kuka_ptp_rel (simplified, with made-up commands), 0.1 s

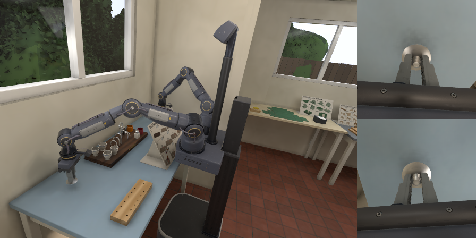R joints 10 48 -11 86 -17 42 -15, 518 -340 69, 0 0 -100, -17 99 0, 16. L joints 27 66 -42 40 25 67 -25, 527 596 63, 0 0 -100, -41 91 0, 16. Torso joints 595. Base. Camera -164 1097 721, 31 -88 -37, -92 -37 11

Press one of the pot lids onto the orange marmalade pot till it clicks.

R: PTP_REL {A1 -2.27, A2 0.25, A3 0.06, A4 -0.90, A5 0.06, A6 1.38, A7 1.78}
R: GRIP(0.0)
L: PTP_REL {A1 -2.52, A2 -2.43, A3 -0.24, A4 3.93, A5 -0.78, A6 -0.85, A7 -0.78}
L: GRIP(0.0)
